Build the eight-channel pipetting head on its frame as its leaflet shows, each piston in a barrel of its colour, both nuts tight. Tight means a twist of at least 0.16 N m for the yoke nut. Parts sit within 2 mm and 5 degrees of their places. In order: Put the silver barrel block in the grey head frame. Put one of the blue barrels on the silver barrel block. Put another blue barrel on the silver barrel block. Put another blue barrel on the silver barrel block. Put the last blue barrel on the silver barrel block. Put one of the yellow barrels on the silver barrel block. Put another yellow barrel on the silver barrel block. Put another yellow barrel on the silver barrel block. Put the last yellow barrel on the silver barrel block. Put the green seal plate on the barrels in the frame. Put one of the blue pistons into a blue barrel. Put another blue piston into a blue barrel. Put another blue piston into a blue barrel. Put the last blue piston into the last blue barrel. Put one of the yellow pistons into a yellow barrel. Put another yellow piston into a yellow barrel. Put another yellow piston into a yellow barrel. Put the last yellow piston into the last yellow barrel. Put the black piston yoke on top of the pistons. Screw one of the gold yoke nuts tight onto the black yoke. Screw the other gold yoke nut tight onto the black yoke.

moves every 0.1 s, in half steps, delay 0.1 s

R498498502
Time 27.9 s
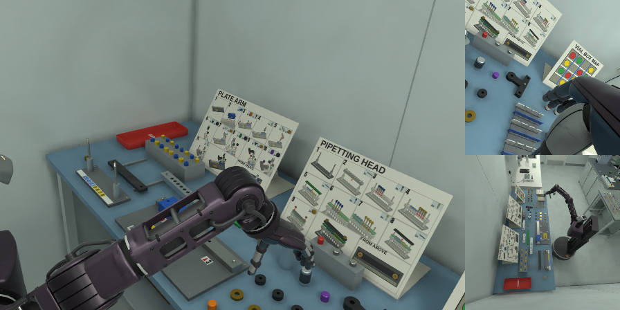C526 R526620399500600500591500542080t513490603i518589604m503590605r489590602l476588586e451611370

hold
Ri501500500r500491501l500498501
Rm501500500r500464495l502480506
Ri502500500m502500500r502446473l505455497
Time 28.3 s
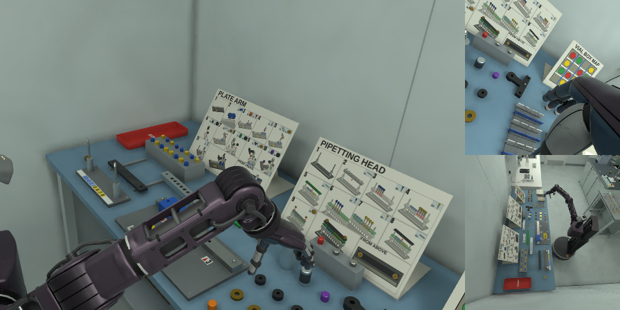C526 R526620399500600500591500542080t513490603i518589604m503590605r489585603l476586587e451611370

Rr502455456l506448474
Rl504465460
hold
Rl500499486
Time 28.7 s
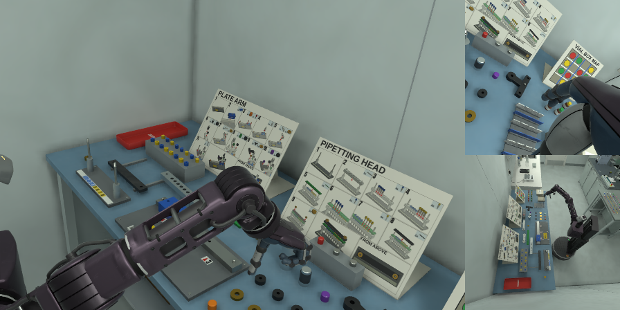C526 R526620399500600500591500542080t513490603i520589604m505590605r491533561l482532559e451611370

Rr500500498l501500498
R498494502r500501497l500500498
R498480502r500501497l501500498e500482498
R498464502e499462496
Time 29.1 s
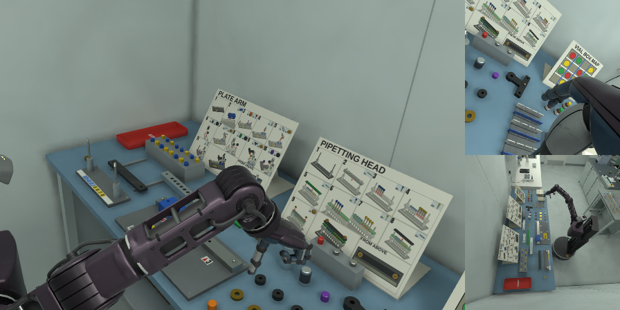C526 R526620399500600500591500542080t513489603i520589604m505590605r491534558l482532552e451611371

R496448501l500500499e500452500
R496442501r500500499e500452516
R498446502e500454514
R498452502e499454504
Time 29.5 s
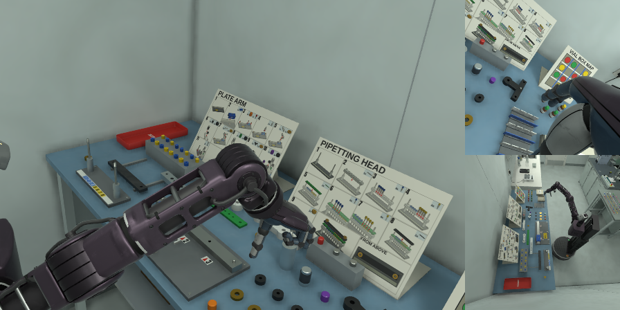C526 R526609399500600500591500542080t513489603i520589604m505590605r491534556l482532550e451602372

R498456500e501458496
R498462500e500460484
R498480502e501472480
hold
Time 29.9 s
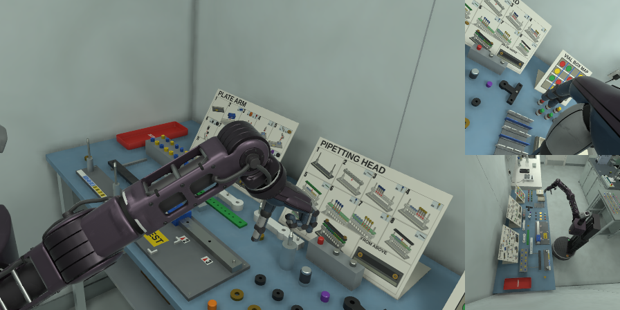C526 R526602399500600500591500542080t513489603i520589604m505590605r491534556l482532550e451593372

hold
hold
hold
hold
B500503501
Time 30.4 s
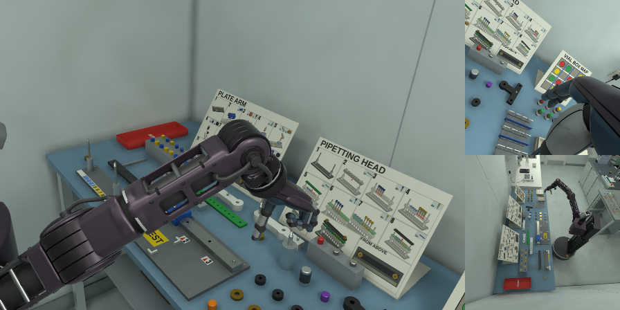C526 R526601399500600500591500542080t513489603i520589604m505590605r491534556l482532550e451592370

B501510505
B501520509
B501529513
B502537516
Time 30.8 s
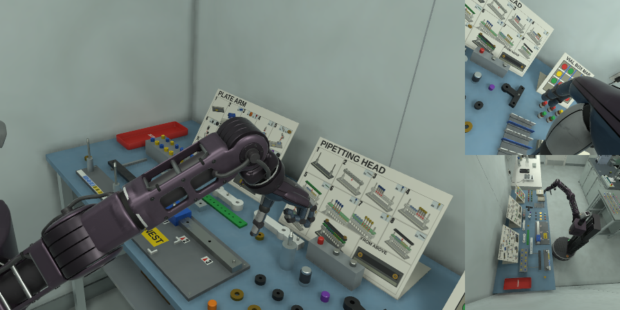C526 R525602404500600500590500543080t513489603i520589604m505590605r491534556l482532550e450592375

B502544519
B502551522
B502557525
B503561527
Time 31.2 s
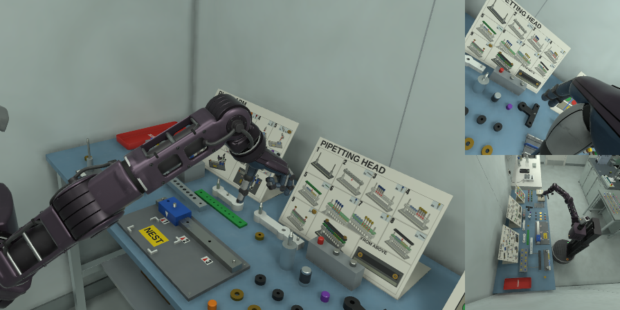C526 R518602431500600500588500548080t513489603i520589604m505590605r491534556l482532550e445592397

B503566529
B503569530
B502571531
B502571531
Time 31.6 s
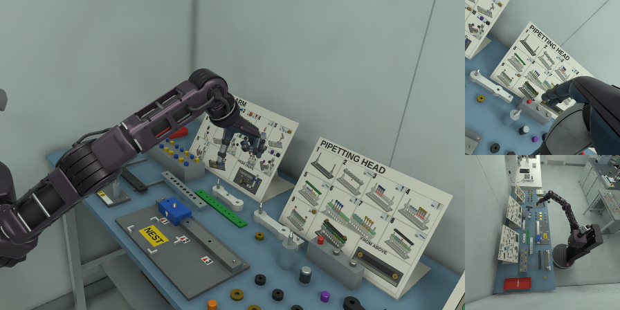C526 R505602470500600500583500555080t513489603i520589604m505590605r491534556l482532550e435592430

B502570531
B503567530
B503564529
B503562527
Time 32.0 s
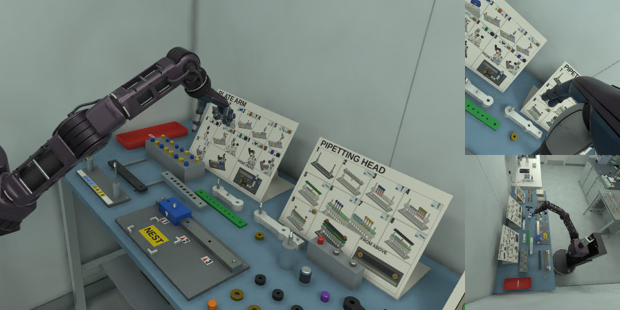C526 R484601515500600500577500563080t513489603i520589604m505590605r491534556l482532550e418592471

B502557525
B502550522
B502544520
B502536516
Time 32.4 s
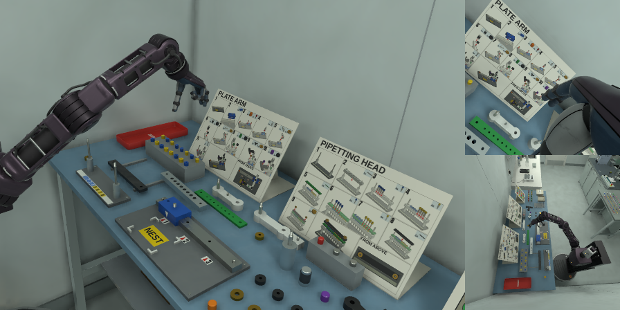C526 R469601542500600500573500568080t513489603i520589604m505590605r491534556l482532550e408592491

B501528512
B501519508
B501510505
hold
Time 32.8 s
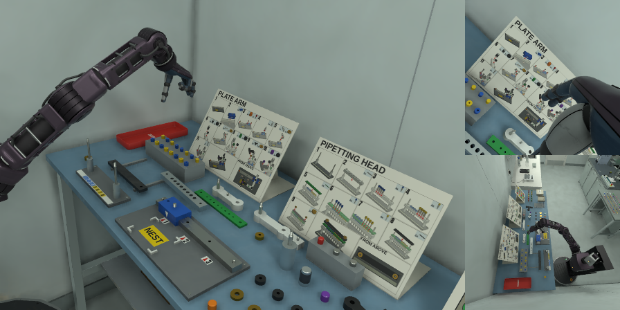C526 R459601558500600500570500571080t513489603i520589604m505590605r491534556l482532550e400592504

hold
hold
hold
hold
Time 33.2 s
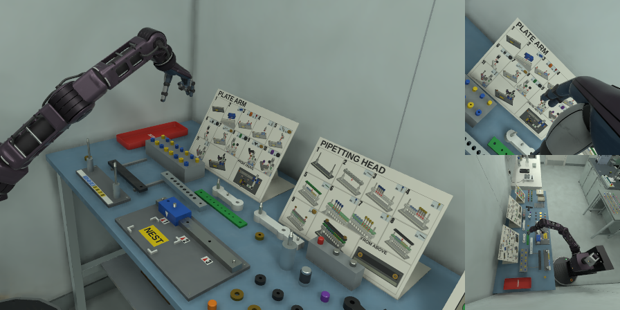C526 R459602558500600500570500571080t513489603i520589604m505590605r491534556l482532550e400592505

hold
hold
R500526502t500505501i500493501m500494500
R501554504500502500500t500512501i500485501m500488500e519518454
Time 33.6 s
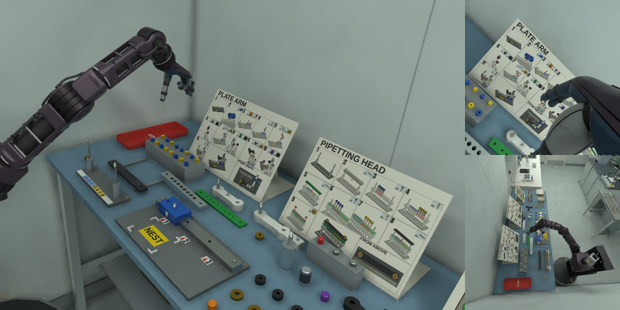C526 R459601559500600500570500571080t513489603i520589604m505590605r491534556l482532550e400592505

R505586505500504500500t500511501m500488500e530532442
R507602507500504500500t500513500i500489500m500488500e538546445
R507614511500504500500t500512500i500496500m500488500e539554451
R505612511500504500500t500505500i500495500m500495500e538558461
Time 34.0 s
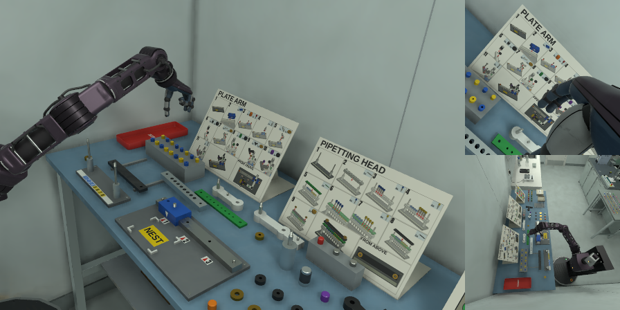C526 R460617560500600499572500570061t513502605i520574605m505577605r491534556l482532550e405597495

R505614509500504500500t500506500i500495500m500495500e535562469
R507614509502504500500t500504500i500498500m500499500e536568475
R507616509502504500500t500513499i500495500m500494499r500500498l500501498e531566482
R507614509500506500500t500503500i500498500m500498500r500500499l500501500e524558487
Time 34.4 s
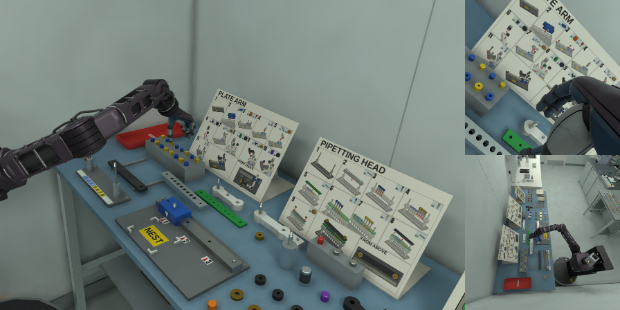C526 R462640562500600500573500568046t513510605i520568605m505569605r491534556l482532550e412609488

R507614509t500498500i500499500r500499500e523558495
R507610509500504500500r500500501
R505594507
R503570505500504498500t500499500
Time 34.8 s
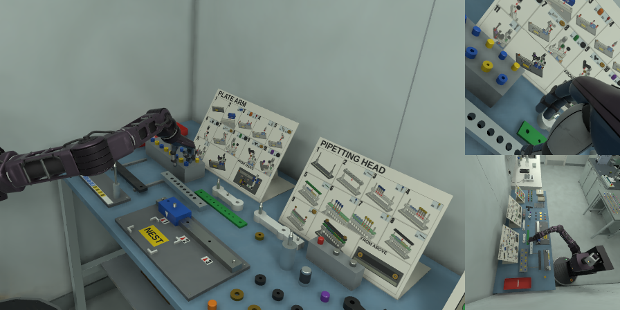C526 R464663563500600499576501565042t513512604i520567605m505567605r492533555l482533550e417621487

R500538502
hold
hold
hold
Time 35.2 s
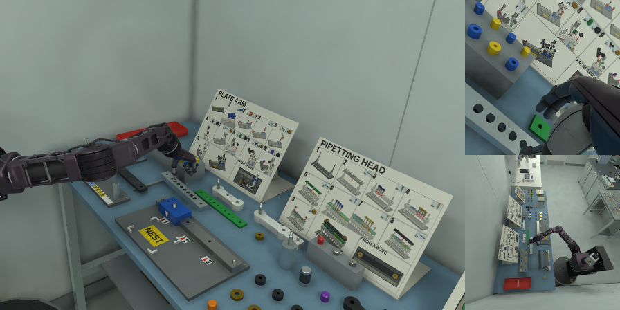C526 R465673564500600500577500564043t513511604i520567605m505567605r491534555l482533550e418625488

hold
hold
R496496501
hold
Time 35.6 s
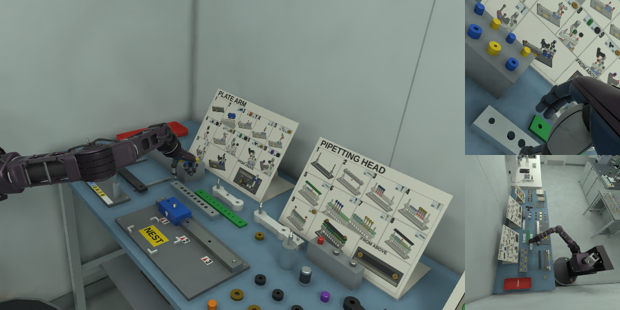C526 R465673564500600500577500564043t513511604i520567605m505567605r491534555l482533550e418625488

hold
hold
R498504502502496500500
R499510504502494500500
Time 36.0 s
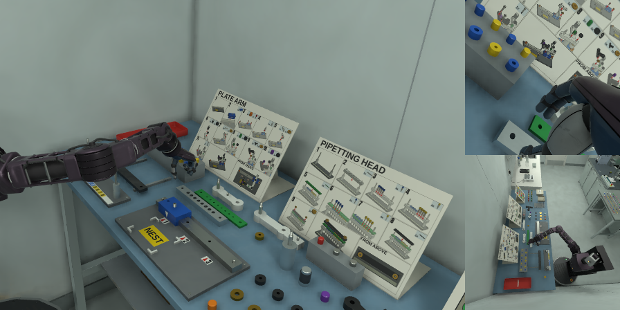C526 R464673564500600500577500564043t513511604i520567605m505567605r491534555l482533550e418625488

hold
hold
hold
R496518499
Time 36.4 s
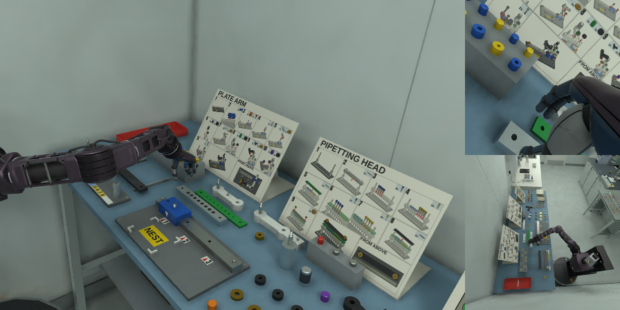C526 R465674565500600501575500566043t513511604i520567605m505567605r491534555l482533550e418625488

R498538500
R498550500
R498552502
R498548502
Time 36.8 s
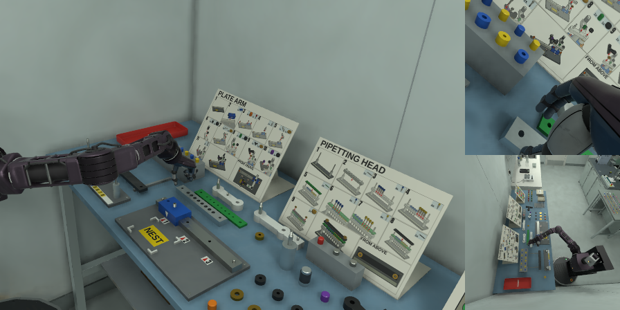C526 R465681565500600500575500566043t513511604i520567605m505567605r491534555l482533550e419628488

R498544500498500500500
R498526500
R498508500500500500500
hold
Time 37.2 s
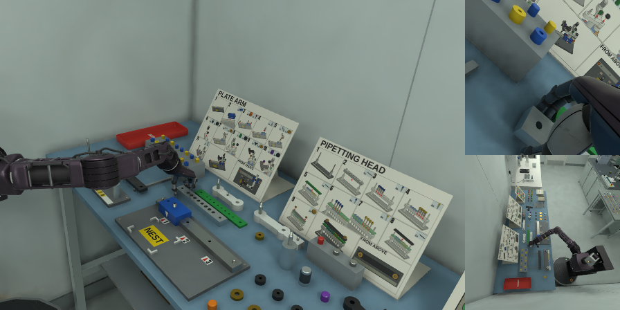C526 R465689565500600499575500566043t513511604i520567605m505567605r491534555l482533550e420631489

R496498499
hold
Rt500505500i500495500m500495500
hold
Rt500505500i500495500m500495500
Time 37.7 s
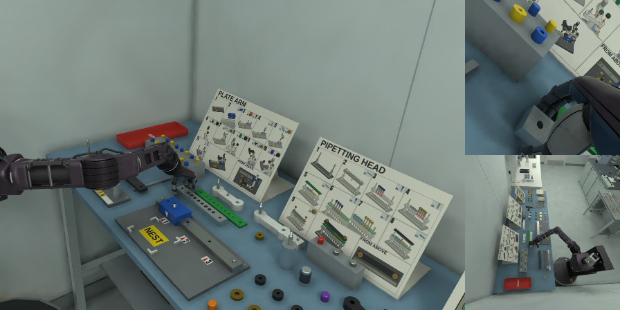C526 R465689565500600500575500566040t513513605i520565606m505565605r491534555l482533550e420631489

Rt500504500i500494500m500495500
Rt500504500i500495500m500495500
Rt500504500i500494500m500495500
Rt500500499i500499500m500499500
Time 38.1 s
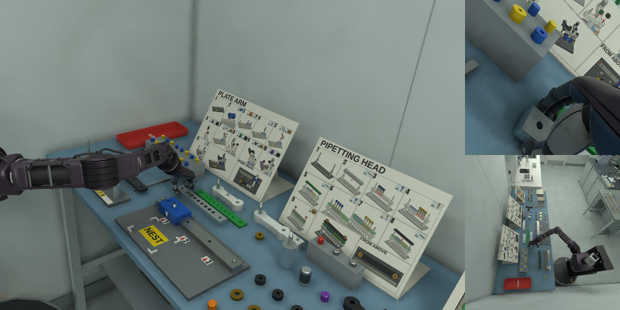C526 R465689565500600500575500566030t513517605i520559606m505559606r491534555l482533550e420631489

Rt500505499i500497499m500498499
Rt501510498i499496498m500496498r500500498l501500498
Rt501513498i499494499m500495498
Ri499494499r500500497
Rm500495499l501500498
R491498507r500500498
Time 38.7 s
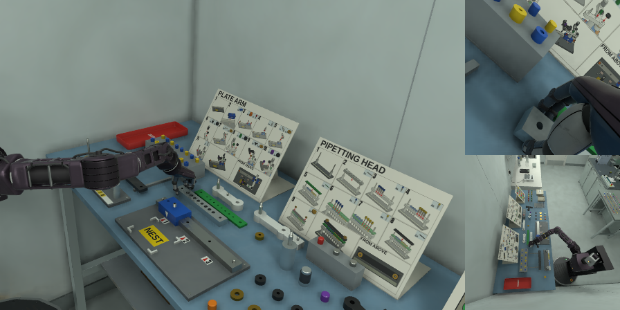C526 R465689565500600500575500566028t513518604i520559606m505559605r492534553l482533548e420631489

R481498522r500500498l500500498
R469498536m500494498r500500498l500500498
R460498543
R460498539r500500498l500500498
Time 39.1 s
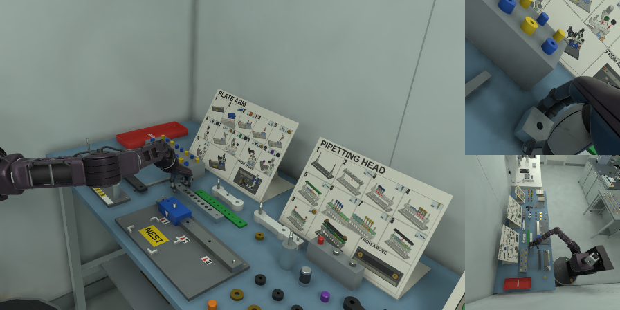C526 R461689569500600500575500566028t512518604i520559605m505559605r492534551l482533546e420631491

R464498537
R474498527
R484498516r500501498l500501499
hold
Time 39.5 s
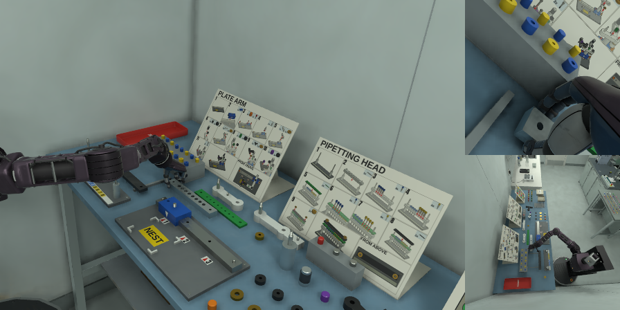C526 R456689575500600500576500565028t512518604i519558605m504559605r492534549l482533544e420630496

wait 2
Rt501506499i500497499m501497499
R493494507t501500500i500501500m501500500
R493470507t500498500i500502500m500502500
R493444505t500496500i500504500m500504500
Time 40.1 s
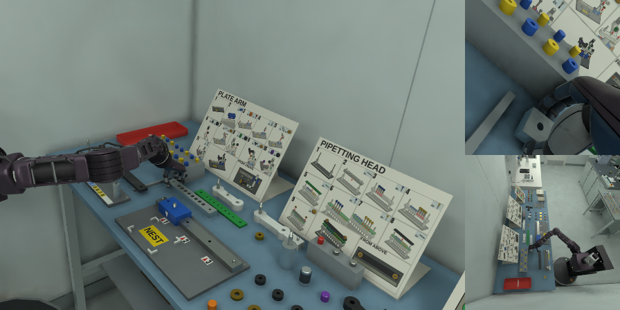C526 R455689575499600500576500565029t511517604i520559605m504559605r492534548l482534544e420630496

R500420498t500493500i500509500m501510500r500500502l500500501
R512428484t501494500m502511500r500498503l501498502
R531484464498496500500t501497500i500505500m503509500r500499505l500499505
R543546450500496500500m501502500r500500503
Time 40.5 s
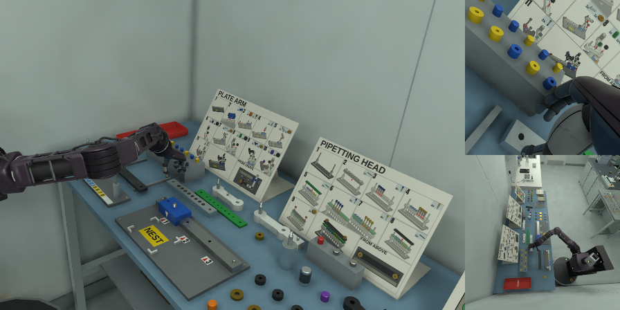C526 R456677574500600500575500566042t512511605i520566605m504566606r492534549l482534544e419626494

R539572455r500500502l500500503
R525562467500498498500m500498500r500500502
R510534485l500500501e501510494
R501512494l500500501
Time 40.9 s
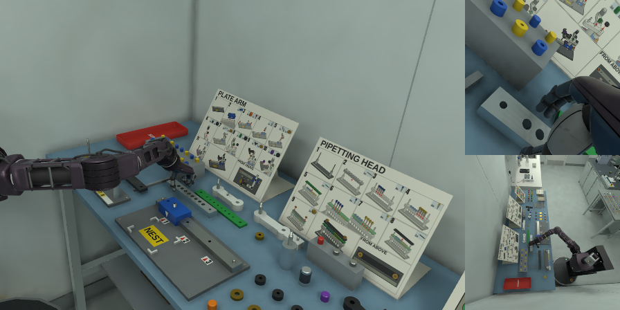C526 R464688566500600500574500567045t512511604i520568605m505569605r492533553l482533549e420632489

R498500500r500500501
Rr500501502
hold
hold
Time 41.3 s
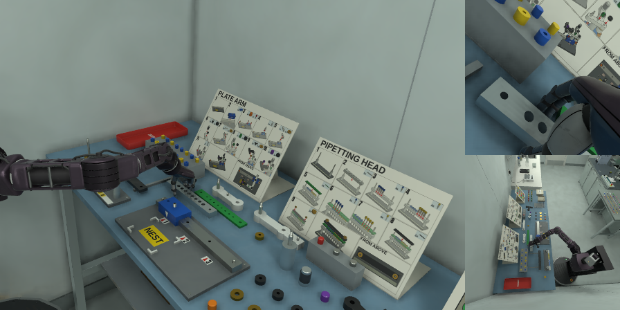C526 R464690565500600500574500568044t512511604i520568605m505568605r492534555l482533550e420632488

Rt500505500i500495500m500495500
hold
Rt500505500i500495500m500495500
Rt500504500i500495500m500495500
Rt500504500i500495500m500495500
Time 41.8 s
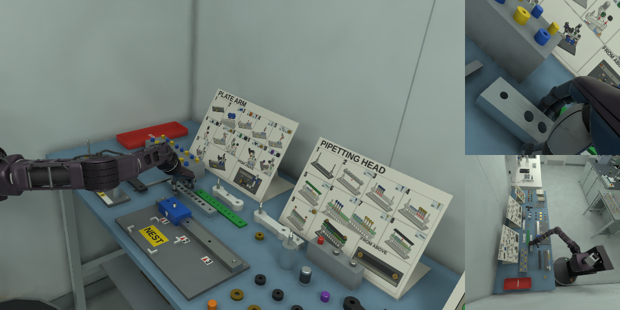C526 R464690565500600500574500567035t513515605i520563605m505563605r492534556l482533550e420632488

Rt500504500i500494500m500495500
Rt500499500i500494500m500495500
Rt500503499i500498499m500498499
Rt501508499i500497499m500497499r500500498l501500499
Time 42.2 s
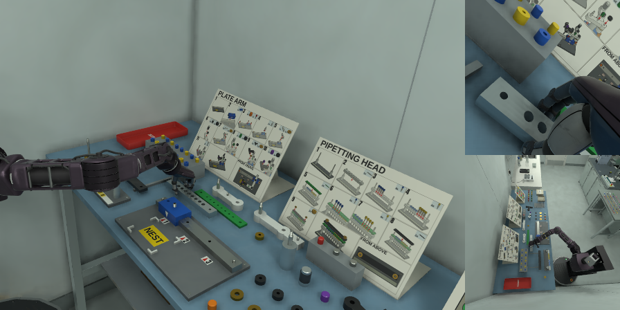C526 R464690565500600500574500567029t512517605i520559606m505559606r492534556l482533550e420632488

Rt501514497i500497498m500496498l501500498
Rt501514497i499495499r500500497
Rt501514497i499494499m499494498l501500498
R495498503r500500498l500500498
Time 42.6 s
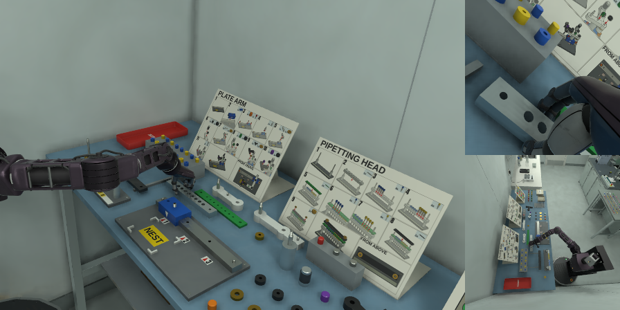C526 R464690565500600500574500567028t513518604i520559605m506559605r492534553l482533548e420632488

R484496514t501512498r500500498
R474496525r500500498l500500498
R479496523
R488498512r500500498l500501498
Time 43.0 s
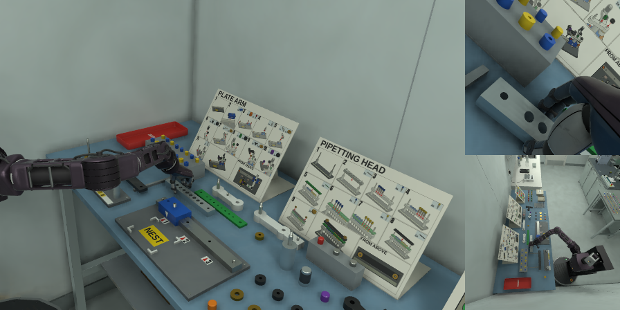C526 R461690568500600500574500567028t512518605i520558605m505558605r492534551l482533546e420632490

R496498501
hold
Rt501513497r500501498l500501499
hold
Rt501510498i500495499m500495499r500500499
Rt500503500i500498500m500498500r500499501
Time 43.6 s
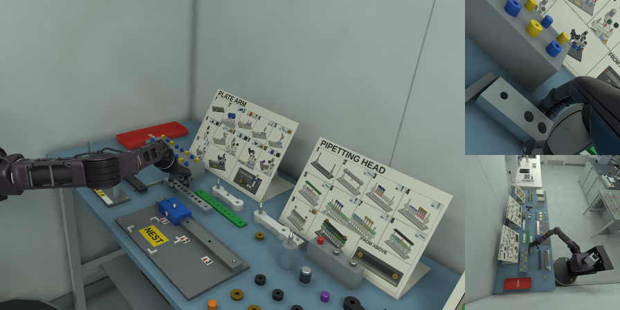C526 R461690569500600500574500568028t513518605i520558606m505558605r492535548l482535543e420632491

R498494498t500499500i500501500m500501500l500499501
R505476491t500497500i500503500m500503500
R513454480t500495500i500505500m500505500
R521428467t500492500i500509500m500508500r500500502l500500501
R528418460t500495500i500507500l500500501
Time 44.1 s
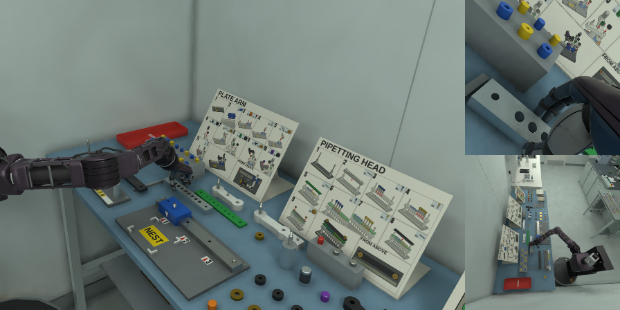C526 R462685567500600500574500567033t512515605i520561606m505561606r492534549l482534544e420631489

R526422461t500498500r499501504l500499504
R518442472r500500504
R510468485e497486495
Rr500500502l501500502
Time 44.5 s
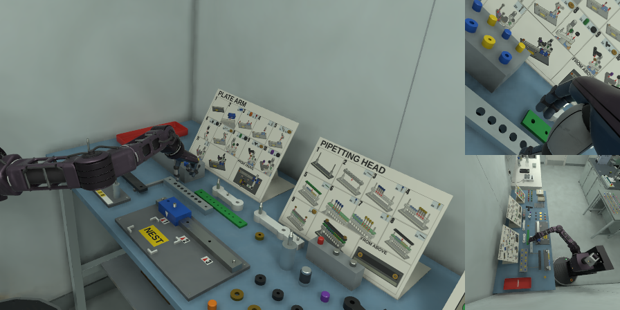C526 R467671559500600500574500567045t512510605i520568606m505568606r492534553l482533548e418628484

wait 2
Rl500500501
hold
R496500499
R498510500
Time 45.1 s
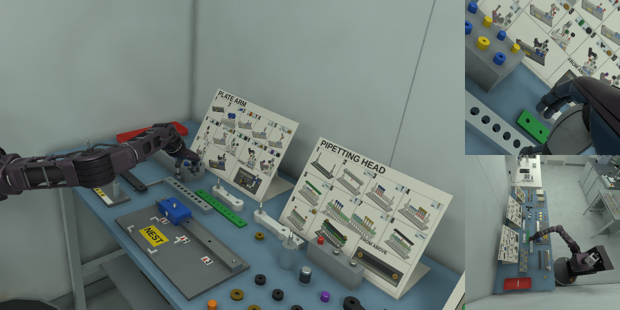C526 R468670559500600500574500567044t512511605i520568606m505568606r492534555l482533550e418627484

R498522500
R498532500
R498532502
R496532501
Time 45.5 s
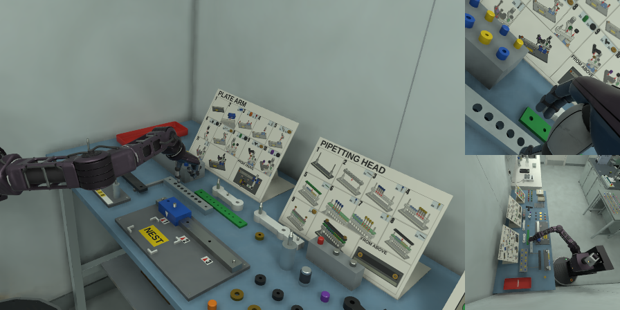C526 R468673559500600500574500567044t512511605i520568606m505568606r492534555l482533550e418628484

R496530499
R498532500
R498532500
R498532500
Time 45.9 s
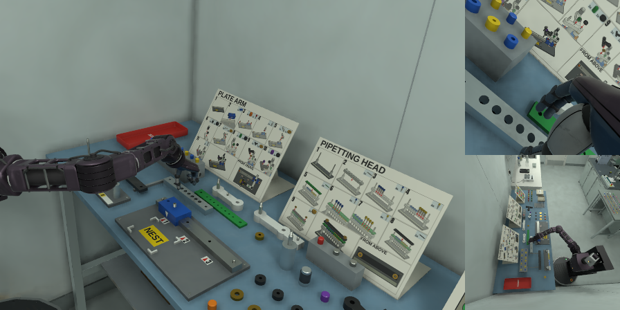C526 R468680559500600500574500567044t512511605i520568606m505568606r492534555l482533550e419631484

R498532500
R498530500
R496528499
R496516499
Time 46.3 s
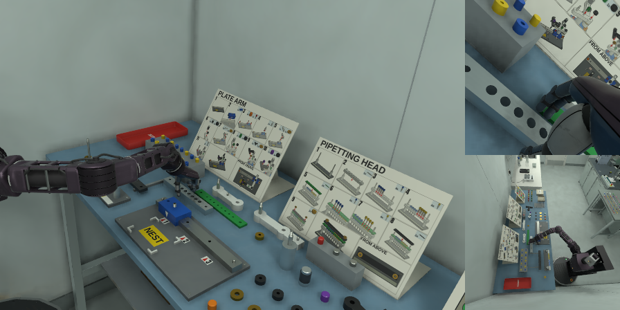C526 R468687559500600500574500567044t512511605i520568606m505568606r492534555l482533550e419633484

hold
hold
hold
Rt500505500i500495500m500494500
hold
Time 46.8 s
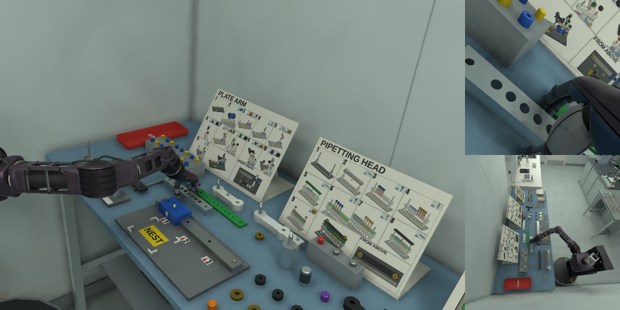C526 R468689559500600500574500567044t512511605i520568606m505568606r492534555l482533550e419634484

Rt500505500i500495500
Rt500505500i500494500m500499500
Rt500505500i500494500
Rt500505499i500499499m500500499
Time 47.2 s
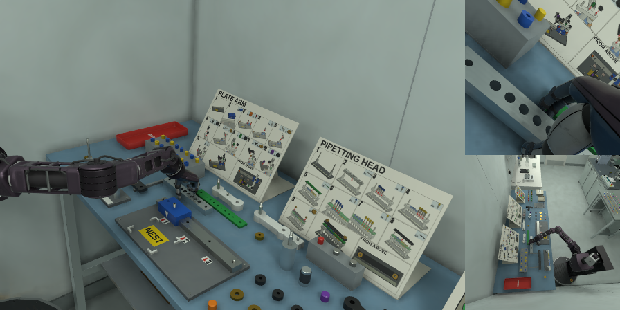C526 R468689559500600500574500567033t513517605i520562606m505563606r492534555l482533550e419634484

R498500500t500505499i500500499
Rt500501499i500496499m500498499
Rt500505499i499493499m500496499l500500499
Rt501510498i499492499m500494499r500500497l500500498
Rt501513498i499492499m500494499l501500498
